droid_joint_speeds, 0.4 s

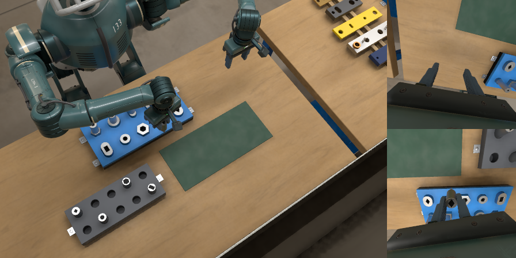R joints 108 6 -92 84 -72 92 -115, 428 46 134, 0 0 -100, 21 -98 1, 24. L joints 115 79 -91 113 -76 109 -143, 360 379 157, 0 0 -100, 1 -100 0, 60. Torso joints 254. Base. Camera 882 -210 1253, -31 27 -91, 53 84 6

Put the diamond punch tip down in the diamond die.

[0.03, -0.44, 0.04, -0.15, 0.04, -0.05, 0.15, 1.00, -0.01, 0.00, 0.00, 0.00, -0.01, -0.01, 0.00, 0.46, 0.004, 0.000, 0.000, 0.000]
